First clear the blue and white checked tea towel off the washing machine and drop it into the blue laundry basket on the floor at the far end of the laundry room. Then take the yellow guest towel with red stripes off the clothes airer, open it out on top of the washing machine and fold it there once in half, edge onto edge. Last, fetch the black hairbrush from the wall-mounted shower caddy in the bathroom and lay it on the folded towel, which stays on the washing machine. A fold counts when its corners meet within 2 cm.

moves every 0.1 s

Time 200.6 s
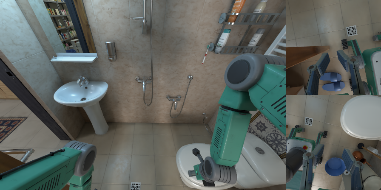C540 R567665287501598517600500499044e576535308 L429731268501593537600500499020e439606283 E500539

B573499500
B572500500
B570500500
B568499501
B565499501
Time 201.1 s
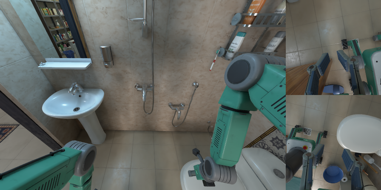C540 R567665287501599517600500499044e576535308 L429731268501593537600500499020e439606283 E500539

B562499500
B559500500
B556499500
B551499500
B547499500
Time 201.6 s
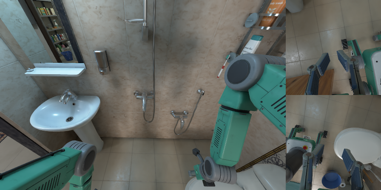C540 R567665287501599517600500499044e576535309 L429731268501593537600500499020e439606284 E500539

B543500500
B539500500
B534500501
B529500501
B524500500
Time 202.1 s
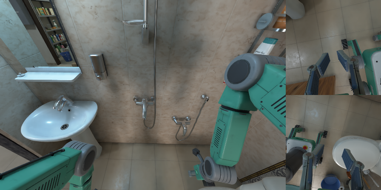C540 R567665287500599517600500499044e576535310 L429731268501593537600500499020e439606285 E500539

B519500500
B513500500
B508500500
hold
hold
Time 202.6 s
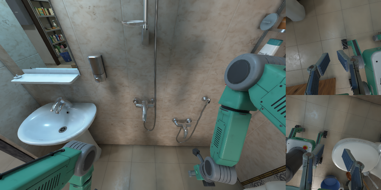C540 R567665287500599517600500499044e576535312 L429731268501593537600500499020e439606286 E500539

hold
E490490
E467465
E436432
E410404
